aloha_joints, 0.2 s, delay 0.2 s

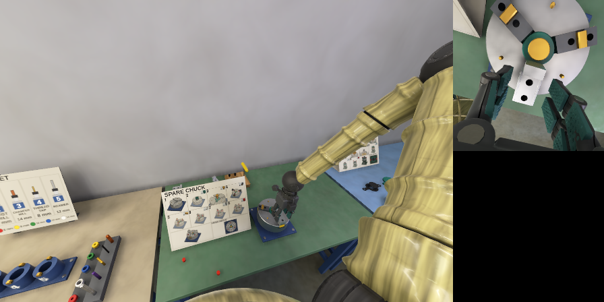R joints 153 48 -19 135 87 28 58, 431 -464 145, 0 1 -100, -14 -99 -1, 56. Torso joints 785. Base. Camera 132 -37 832, 76 -33 -57, -40 -92 0
[2.663, 0.830, -0.326, 2.348, 1.523, 0.491, 1.011, 0.50, 0.785, 0.000, 0.000, 0.000]

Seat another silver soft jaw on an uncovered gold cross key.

[2.698, 0.846, -0.190, 2.214, 1.830, 0.643, 0.634, 0.50, 0.785, 0.000, 0.000, 0.000]
